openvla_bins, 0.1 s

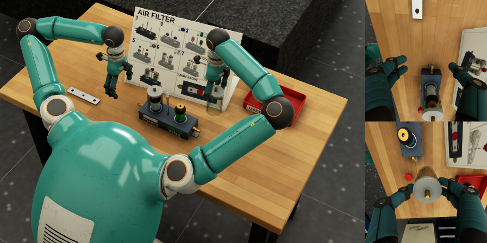R 108 -98 1766, 0 64 77, 50 -67 55, 46, tips 0 -31 145, 12 31 146, -12 33 147. L -225 -128 1898, 1 64 76, 50 -66 55, 85, tips 0 55 146, 12 -47 146, -12 -47 146. Base. Camera 2337, 0 -64 -77

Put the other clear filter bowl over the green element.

111 123 124 128 128 128 63 128 128 128 128 128 128 128 128 128 111 127 137 128 128 128 133 128 126 128 128 132 123 128 131 124 128 128 128
